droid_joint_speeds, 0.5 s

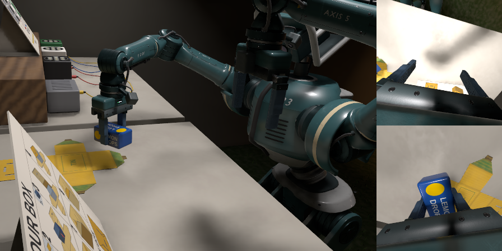R joints 117 22 -114 74 -62 86 -79, 536 -122 85, -1 0 -100, 82 57 0, 56. L joints -14 138 48 101 142 -100 43, 343 237 273, 0 0 -100, 0 100 0, 110. Torso joints 255. Base. Camera 724 758 474, -40 -84 -36, -91 40 9

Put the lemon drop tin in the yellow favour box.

[-0.21, -0.29, -0.10, -0.84, 0.06, 0.08, 0.18, 0.52, 0.00, 0.00, 0.00, 0.00, 0.00, 0.00, 0.00, 0.00, 0.000, 0.000, 0.000, 0.000]
